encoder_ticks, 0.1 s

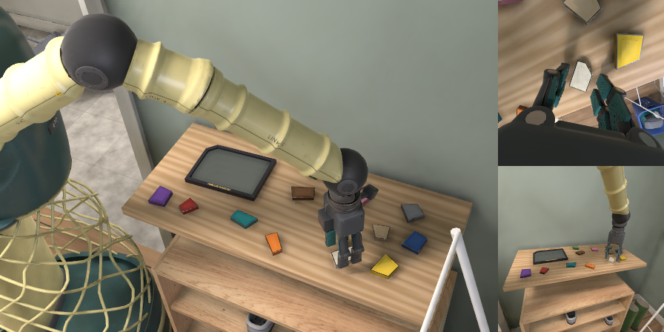R joints 127 9 6 81 -14 -46 -16, 878 -262 39, 0 -1 -100, 39 -92 1, 50. Torso joints 630. Base. Camera 840 -1040 1076, -12 70 -71, 99 8 -10
3488,2145,2118,2970,1885,1520,1862,50,630,0,0,2048

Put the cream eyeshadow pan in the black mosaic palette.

3479,2144,2118,2971,1882,1532,1858,50,630,0,0,2048
